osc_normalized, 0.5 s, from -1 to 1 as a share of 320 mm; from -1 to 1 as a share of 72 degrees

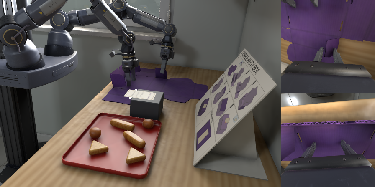R 515 64 16, 14 0 -99, -2 100 0, 85. L 661 179 52, -5 -29 -96, -1 96 -29, 33. Base. Camera 817 -1092 437, -20 90 -38, 97 23 5

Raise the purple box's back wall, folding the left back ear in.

[-0.001, 0.001, 0.001, 0.000, 0.000, 0.000, -0.55, 0.006, 0.150, -0.006, 0.198, -0.002, 0.004, 0.46, 0.000, 0.000, 0.001]
